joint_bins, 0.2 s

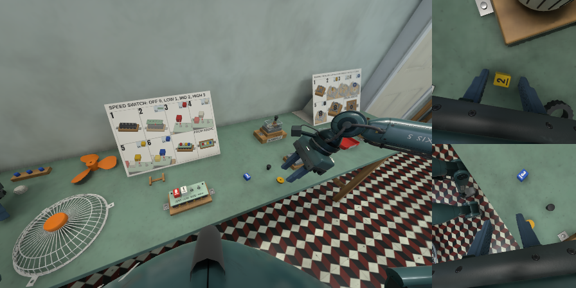R joints 104 72 -112 115 -72 64 -49, 401 -253 128, 2 40 -92, 100 -7 -1, 42. L joints 54 61 -38 26 -126 92 125, 349 717 23, -24 5 -97, 23 97 -1, 52. Torso joints 354. Base. Camera 113 -3 510, 75 -3 -66, -4 -100 0

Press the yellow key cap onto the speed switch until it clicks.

128 128 128 128 128 128 128 96 125 128 128 129 129 126 129 32 128 128 128 128
